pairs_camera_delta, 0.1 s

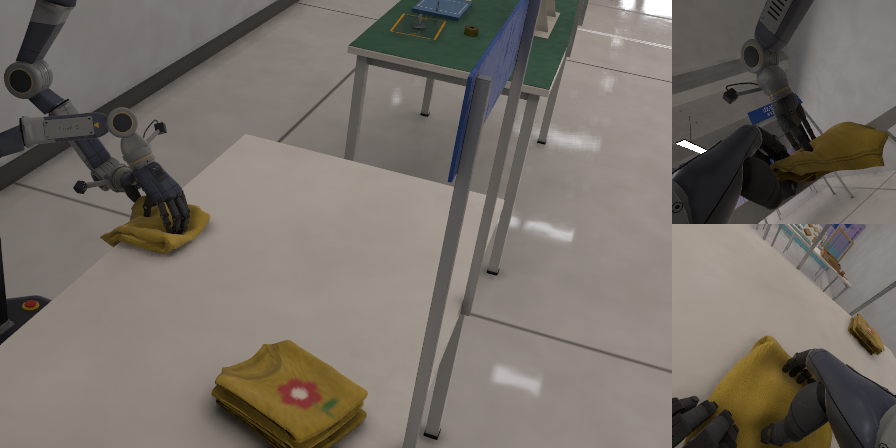R -384 -10 1995, -14 85 51, 87 34 -34, 81, tips 15 -2 125, 21 94 125, 4 94 125, -12 89 121, -28 90 109. L -427 -42 2070, 57 73 -38, -35 63 70, 23, tips 16 -29 123, 21 -66 125, 4 -69 125, -13 -65 122, -28 -66 109. Base. Camera 1051, 11 -86 -50

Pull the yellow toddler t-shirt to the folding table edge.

R: position x=+0 y=+1 z=+0 grip=-1 thumb thumb_x=+0 thumb_y=+1 thumb_z=+0 index index_x=+0 index_y=+0 index_z=+0 middle middle_x=+0 middle_y=+0 middle_z=+0 ring ring_x=+0 ring_y=+0 ring_z=+0 little little_x=+0 little_y=+0 little_z=+0 | L: position x=-2 y=-2 z=+1 rotation rx=+0.0 ry=+0.0 rz=+0.0 grip=-1 thumb thumb_x=+0 thumb_y=-1 thumb_z=+0 index index_x=+0 index_y=+1 index_z=+0 middle middle_x=+0 middle_y=+1 middle_z=+0 ring ring_x=+0 ring_y=+2 ring_z=+0 little little_x=+0 little_y=+1 little_z=+0
